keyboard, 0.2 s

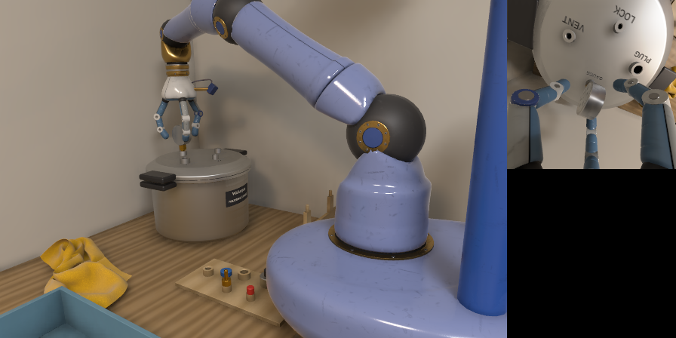R -194 164 1040, 0 100 -1, -62 -1 -78, 73, tips 0 -45 147, 39 23 146, -39 22 147. Base. Camera 413, -1 25 97, 100 3 0

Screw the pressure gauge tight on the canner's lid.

> d5 s5 q19 x13 thumb 0 4 0 index -4 -2 0 middle 5 -3 0
